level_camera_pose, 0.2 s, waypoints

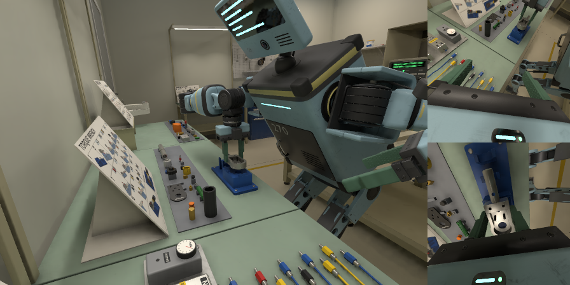R 56 280 740, 0 100 0, 94 0 33, 48. L 253 173 352, -57 58 59, 72 0 69, 110. Base. Camera 368, -2 28 96, 100 6 0
R514570435500600500594500533048 L563543338443558559572500569110 B500500500

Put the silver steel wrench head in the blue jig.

R514571435500600500594500533038
